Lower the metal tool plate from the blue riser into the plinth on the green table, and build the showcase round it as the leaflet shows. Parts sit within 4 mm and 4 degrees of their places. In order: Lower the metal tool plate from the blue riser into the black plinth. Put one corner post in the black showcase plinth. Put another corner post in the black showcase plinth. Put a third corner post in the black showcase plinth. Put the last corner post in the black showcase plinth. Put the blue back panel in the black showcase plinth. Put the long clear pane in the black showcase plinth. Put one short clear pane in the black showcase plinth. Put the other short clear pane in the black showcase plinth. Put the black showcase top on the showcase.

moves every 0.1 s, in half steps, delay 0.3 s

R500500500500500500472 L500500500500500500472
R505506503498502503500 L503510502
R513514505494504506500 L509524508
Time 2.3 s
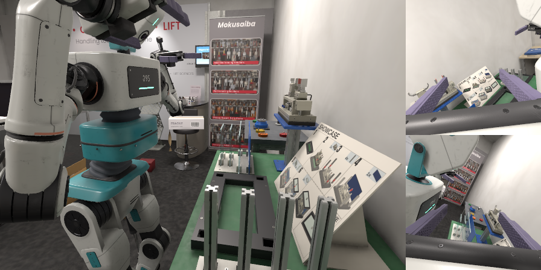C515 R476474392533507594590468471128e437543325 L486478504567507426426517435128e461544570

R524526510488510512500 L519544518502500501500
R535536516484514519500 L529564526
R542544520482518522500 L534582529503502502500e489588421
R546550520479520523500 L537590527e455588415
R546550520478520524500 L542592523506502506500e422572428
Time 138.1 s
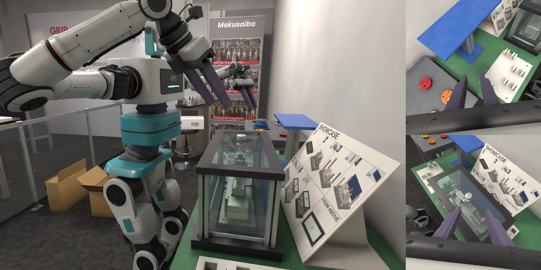C515 R512517394552577537557501418060e414504356 L570540549533582453417500444029e490509621

hold
hold
hold
hold
hold
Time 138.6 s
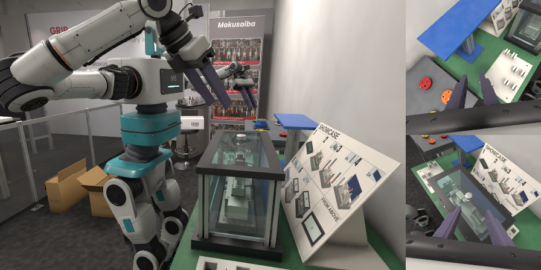C515 R512517394552577537557501418060e414504356 L570540549533582453417500444029e490509621

hold
hold
hold
hold
hold
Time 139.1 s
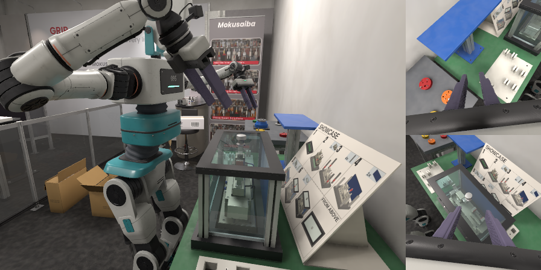C515 R512517394552577537557501418060e414504356 L570540549533582453417500444029e490509621

done
